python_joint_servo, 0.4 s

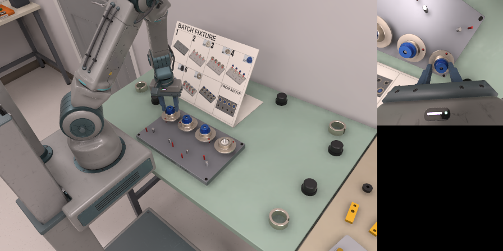R joints 31 35 43 137 -56 28 -153, 395 38 75, -1 0 -100, -54 84 0, 41. Torso joints 612. Base. Camera -169 -729 850, 47 56 -68, 68 -72 -12
arm.servo_j([0.541, 0.603, 0.745, 2.395, -0.977, 0.480, -2.677])
arm.gripper.move(0.041)
torso.move(0.612)
base.move(0.000, 0.000, 0.000)

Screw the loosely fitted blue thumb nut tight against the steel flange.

arm.servo_j([0.540, 0.604, 0.747, 2.395, -0.978, 0.482, -2.688])
